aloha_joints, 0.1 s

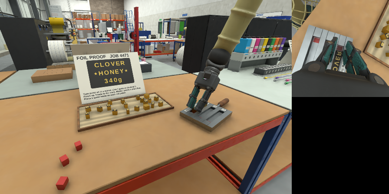R joints 141 34 -18 121 25 -34 30, 517 -390 914, -3 55 -84, 100 4 0, 27. Torso joints 706. Base. Camera 225 105 1210, 72 -55 -43, -61 -80 0
[2.462, 0.591, -0.323, 2.107, 0.439, -0.592, 0.518, 0.24, 0.706, 0.000, 0.000, 0.000]

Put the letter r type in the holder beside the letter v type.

[2.467, 0.586, -0.325, 2.107, 0.439, -0.598, 0.521, 0.32, 0.706, 0.000, 0.000, 0.000]
